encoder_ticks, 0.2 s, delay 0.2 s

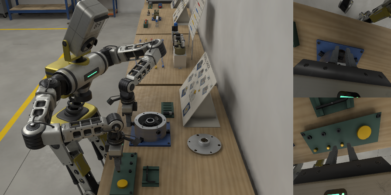R joints 78 60 -80 106 85 -91 19, 431 -281 64, 0 0 -100, 44 -90 0, 30. L joints 106 13 -108 115 -81 71 125, 314 -4 71, 0 0 -100, -44 90 0, 21. Torso joints 403. Base. Camera 1008 -1063 912, -43 76 -48, 88 48 -2
2940,2733,1138,3250,3010,1010,2261,30,3255,2192,819,3359,1123,2850,3465,21,403,0,0,2048

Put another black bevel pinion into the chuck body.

2940,2733,1138,3250,3010,1010,2261,30,3253,2212,814,3338,1125,2856,3425,0,403,0,0,2048
